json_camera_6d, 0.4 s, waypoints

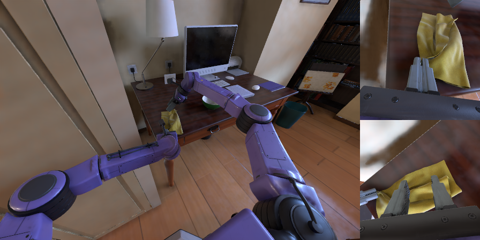R -62 -80 726, -59 59 56, 7 -65 76, 42. L -80 68 670, -18 -19 97, 98 -13 16, 2. Camera 506, 0 -76 -65
{"right": {"position": [-0.062, -0.080, 0.726], "rotation": [-0.808, -0.479, -0.342, 0.066, -0.651, 0.756], "gripper": 0.042}, "left": {"position": [-0.080, 0.068, 0.670], "rotation": [-0.095, -0.973, -0.209, 0.979, -0.129, 0.156], "gripper": 0.002}}

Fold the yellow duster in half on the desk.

{"right": {"position": [-0.030, -0.093, 0.739], "rotation": [-0.700, -0.681, -0.214, 0.388, -0.615, 0.687], "gripper": 0.036}, "left": {"position": [-0.080, 0.069, 0.671], "rotation": [-0.095, -0.974, -0.206, 0.979, -0.129, 0.157], "gripper": 0.000}}
